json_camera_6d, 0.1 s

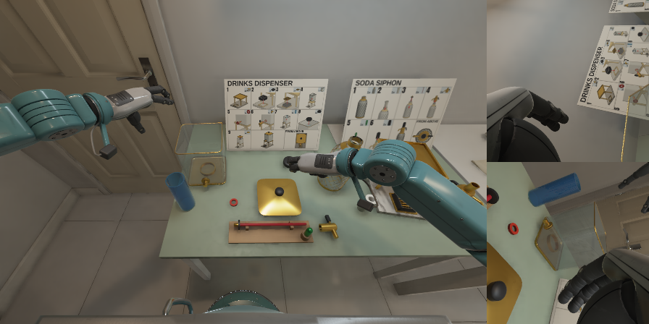R 180 26 541, 5 19 98, -96 -26 10, 36, tips 15 21 124, 21 72 125, 4 73 125. L -248 -132 508, 0 8 100, -65 76 -6, 96, tips 15 9 124, 21 -104 125, 4 -105 125. Base. Head 0 50. Camera 1369, 0 -64 -77
{"right": {"position": [0.180, 0.026, 0.541], "rotation": [-0.270, 0.948, -0.167, -0.961, -0.256, 0.102], "gripper": 0.036, "thumb": [0.015, 0.021, 0.124], "index": [0.021, 0.072, 0.125], "middle": [0.004, 0.073, 0.125]}, "left": {"position": [-0.248, -0.132, 0.508], "rotation": [0.762, 0.645, -0.053, -0.647, 0.759, -0.064], "gripper": 0.096, "thumb": [0.015, 0.009, 0.124], "index": [0.021, -0.104, 0.125], "middle": [0.004, -0.105, 0.125]}, "base": [0.000, 0.000, 0.000], "head": [0.000, 0.874]}

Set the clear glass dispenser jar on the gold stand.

{"right": {"position": [0.143, -0.010, 0.530], "rotation": [-0.218, 0.964, -0.155, -0.975, -0.208, 0.078], "gripper": 0.037, "thumb": [0.015, 0.021, 0.124], "index": [0.021, 0.072, 0.125], "middle": [0.004, 0.072, 0.126]}, "left": {"position": [-0.241, -0.126, 0.524], "rotation": [0.629, 0.775, -0.065, -0.778, 0.626, -0.064], "gripper": 0.088, "thumb": [0.015, 0.003, 0.124], "index": [0.021, -0.098, 0.125], "middle": [0.004, -0.100, 0.125]}, "base": [0.000, 0.000, 0.000], "head": [0.000, 0.874]}
